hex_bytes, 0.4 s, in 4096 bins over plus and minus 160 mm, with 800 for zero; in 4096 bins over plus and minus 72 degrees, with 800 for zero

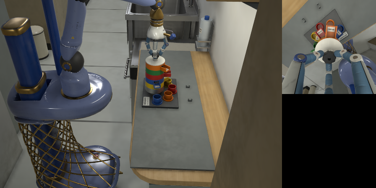R 73 637 1171, 0 100 0, -93 0 -37, 32, tips 0 -24 146, 21 12 146, -21 11 146. Base. Camera 1742, 0 60 80, 100 0 0

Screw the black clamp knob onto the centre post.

8018087FE8037FF6EFB888007B58088438248057BB832808800800800
